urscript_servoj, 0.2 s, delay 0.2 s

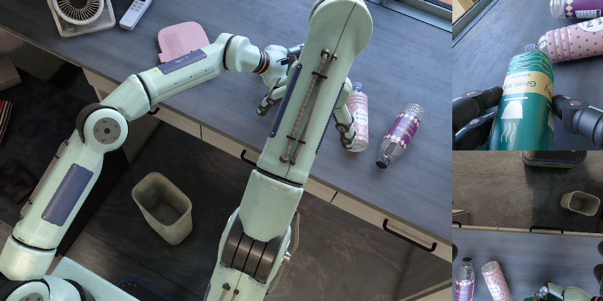R joints -29 42 -31 26 -75 165 -160, 617 -174 1172, 0 0 -100, 0 100 0, 152, tips 0 -92 177, 15 90 178, -15 90 178. L joints -6 65 28 44 -27 42 23, 907 -99 926, 53 -61 -59, -84 -45 -30, 48, tips 0 36 176, 15 -34 177, -15 -36 178. Torso joints 338. Camera 134 -243 1940, 40 21 -89, 48 -88 1
servoj([-0.5147, 0.7320, -0.5432, 0.4508, -1.3090, 2.8803, -2.7952]) # right
rq_move(0) # right
set_thumb([0.000, -0.092, 0.177]) # right
set_index([0.015, 0.090, 0.178]) # right
set_middle([-0.015, 0.090, 0.178]) # right
servoj([-0.1054, 1.1368, 0.4926, 0.7643, -0.4789, 0.7281, 0.3953]) # left
rq_move(174) # left
set_thumb([0.000, 0.036, 0.176]) # left
set_index([0.015, -0.034, 0.177]) # left
set_middle([-0.015, -0.036, 0.178]) # left
set_torso([0.338])

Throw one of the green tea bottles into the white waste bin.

servoj([-0.5143, 0.7312, -0.5425, 0.4515, -1.3080, 2.8785, -2.7938]) # right
servoj([-0.0445, 0.9727, 0.5259, 0.9794, -0.5077, 0.7079, 0.4692]) # left
rq_move(199) # left
set_thumb([0.000, 0.010, 0.168]) # left
set_index([0.015, -0.015, 0.172]) # left
set_middle([-0.015, -0.014, 0.172]) # left
